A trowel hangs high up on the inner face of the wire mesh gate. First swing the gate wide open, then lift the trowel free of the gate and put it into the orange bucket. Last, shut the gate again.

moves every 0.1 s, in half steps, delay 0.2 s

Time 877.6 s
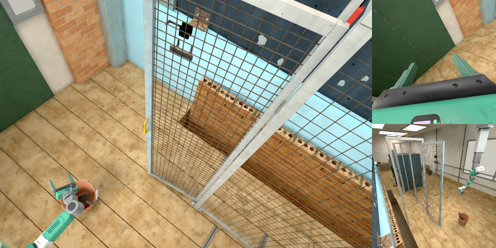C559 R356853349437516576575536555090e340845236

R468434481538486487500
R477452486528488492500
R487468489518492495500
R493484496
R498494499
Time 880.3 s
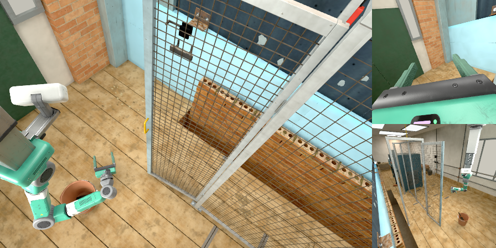C559 R423833383473498596596500527090e357846293

B566488431
B563491434
B559496439
B553499445
B547500449
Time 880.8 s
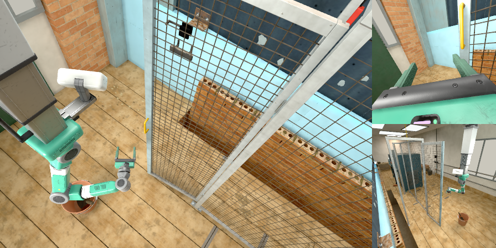C559 R455833396497498600600500503090e369846326

B541502455
B534504463
B527504470
B520503478
B513502485
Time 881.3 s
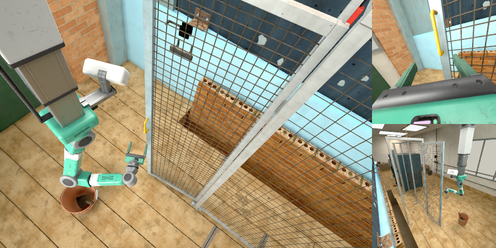C559 R472833404514497599599500486090e377846349

B506501493
hold
hold
hold
hold
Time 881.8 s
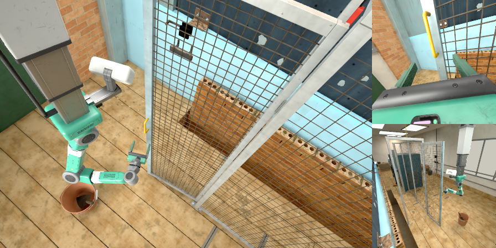C559 R475833404518498598598500482090e379846355

R501492511500500500494
R503482522500500500478
R507470542
R510462554500502500486
R510462560
R510470560501502498492
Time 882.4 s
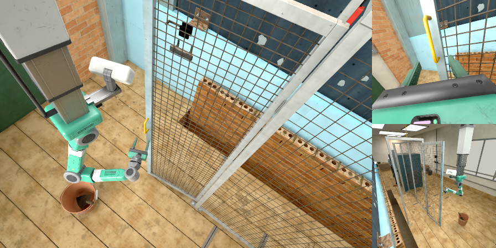C559 R476828411518498598598500482058e381847356

R509482556
R509492549500502500494
R507496544
R506498540
R505500529
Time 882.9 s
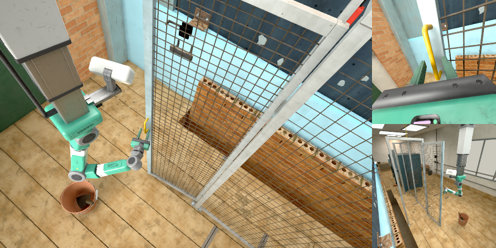C559 R479823425519498598598500481040e385849359

R504500520
hold
R499500502500500500503
hold
R500500500500500500460
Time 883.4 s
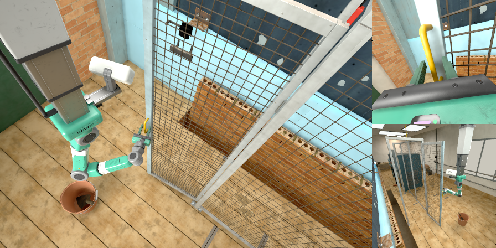C559 R480822431519497598598500481040e387850360

hold
hold
hold
hold
hold
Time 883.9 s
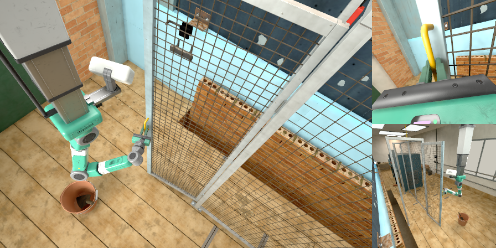C559 R480823431519497598598500481012e387850360

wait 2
R508500507
R515500520500504500500
R526500538500508500500
R534500551500512500500
R545500567501514498500
R556500579501516498500
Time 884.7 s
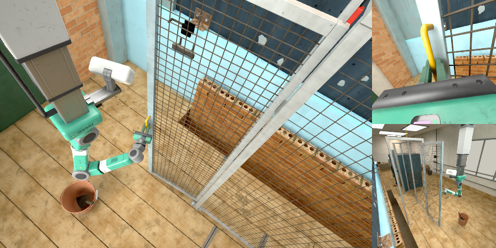C559 R483823437522498597597500478012e389850361

R566500587501518498500
R570500588501520498500
R576500584501522498500
R577500580501520498500
R580500577501520498500
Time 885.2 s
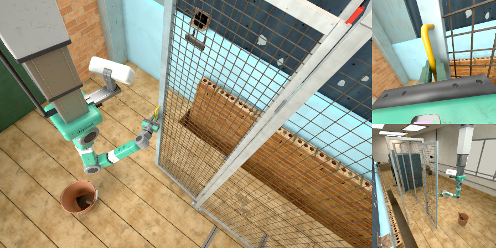C559 R498822459537497593593500463012e400854372

R585500574501520498500
R588500571501522498500
R592500568501522498500
R595500563501520498500
R597502559501520498500
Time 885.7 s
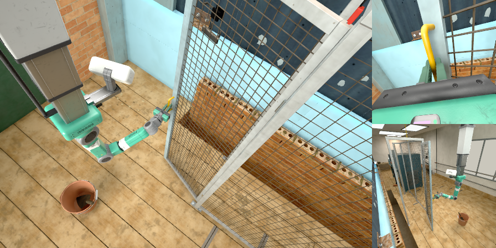C559 R520822480553496584585500447012e415854391

R600502554501520498500e551470582
R602502550501520498500
R603502546500522500500
R607502541498522499500
R604502536498520499500
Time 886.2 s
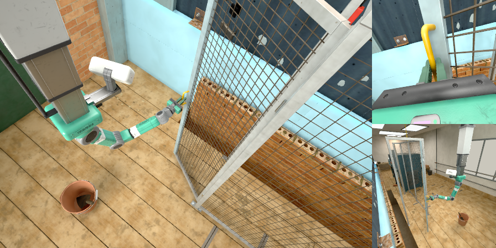C559 R546822496567494574574501433012e430847413

R598502530500518500500
R583502523500516500500
R568500518500514500500
R547500511498508499500
R532502504498506499500
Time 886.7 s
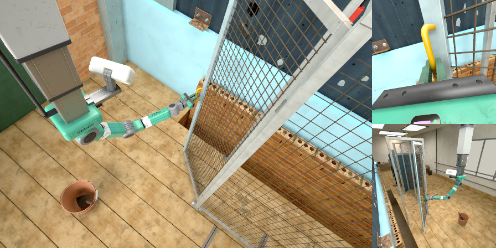C559 R571822506578493562562501422012e448832426

R517502499
hold
hold
hold
hold
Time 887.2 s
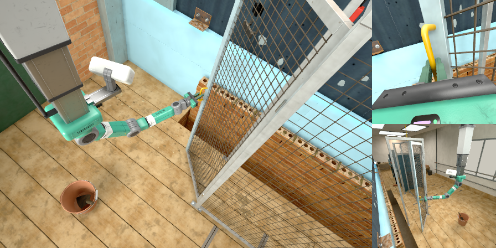C559 R576822507581493559559500419012e456826427

R500502494
B501500500
R499502491 B502500500
R499502491 B503501500
R497502489 B503501500
R497500491 B504500500
R497500489 B504501500
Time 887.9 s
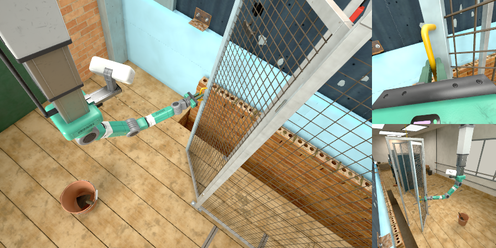C559 R576822507580493559559500419012e455827428

R498500487 B505501500
R494500485 B506501500
R494500485 B506501500
R494500485 B506501500
R493500483 B507501500
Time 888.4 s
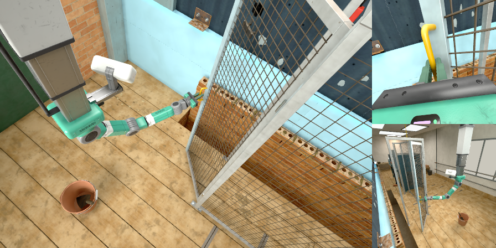C559 R576822507580493559559500420012e454829430

R494500481 B508502500
R492500480 B508502500
R492500480 B509502500
R492500480 B509502500
R492500480 B510502500
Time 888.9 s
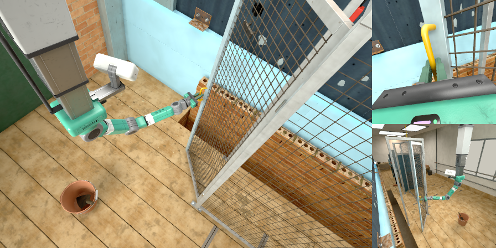C559 R576822507580494559559500420012e452832433

R490500478 B510502500
R488500477 B511502500
R488500477 B511502500
R489500475e481512494 B511502500
R489500475e481512494 B512502500
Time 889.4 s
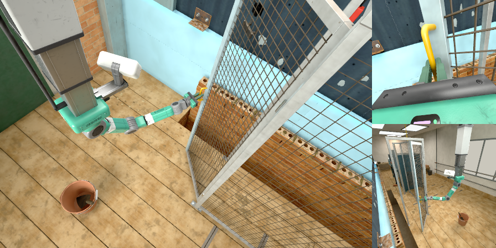C559 R576822507580494559559500420012e451835436

R487500475 B513503500
R488500473 B513503500
R485500474 B513502500
R486500472 B513502500
R488500471 B514503500
